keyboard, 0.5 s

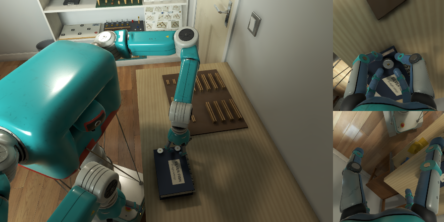R -152 649 189, -1 100 -1, 99 2 16, 126, tips 0 -72 123, 95 0 110, 0 72 123, -95 0 110. L 44 727 463, -1 100 0, 91 1 42, 40, tips 0 27 123, 26 0 123, 0 -26 123, -26 0 123. Base. Camera 1549, 0 74 67, 100 0 0

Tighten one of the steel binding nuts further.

L> a1 f1 s1 q42 x3 thumb 0 -2 0 index -1 0 0 middle 0 1 0
